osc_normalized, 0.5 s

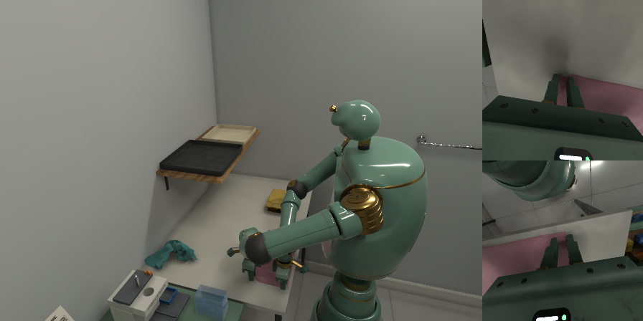R 281 129 13, 0 -4 -100, 0 100 -4, 18. L 417 122 13, -1 -4 -100, 0 -100 4, 16. Base. Camera 146 1019 1010, 29 -85 -43, -95 -30 -3

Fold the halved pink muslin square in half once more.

[-0.002, -0.025, -0.004, 0.006, -0.014, 0.006, 0.77, -0.001, -0.019, 0.002, 0.000, 0.004, -0.004, 0.76, 0.000, 0.000, 0.000]
